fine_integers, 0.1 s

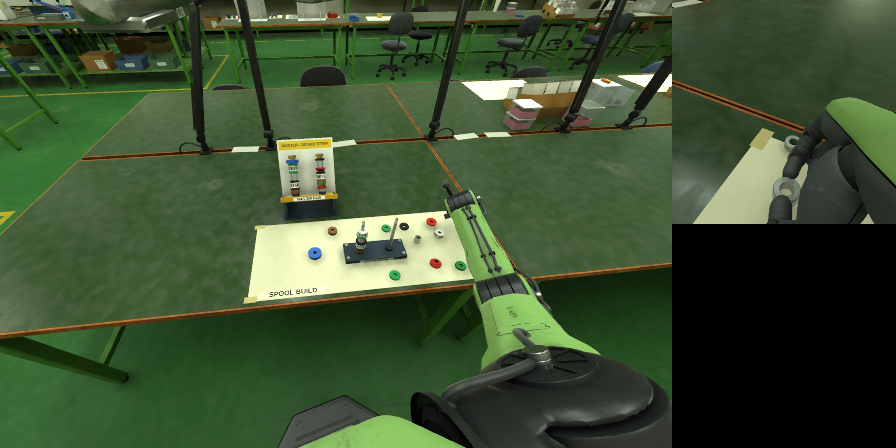R 565 -609 40, 44 -4 -90, -9 -100 0, 8, tips 18 30 106, 19 62 108, 7 43 68, -10 40 60. Base. Head -18 48. Camera 125 -25 663, 64 -21 -74, -31 -95 0
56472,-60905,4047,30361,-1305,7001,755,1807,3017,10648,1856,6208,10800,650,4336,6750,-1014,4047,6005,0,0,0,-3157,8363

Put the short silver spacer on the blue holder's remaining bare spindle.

55506,-56519,6287,30361,-1407,6976,0,1860,3785,10265,1995,5233,10331,650,4335,6537,-1014,4094,5836,-1,0,0,-3135,8344
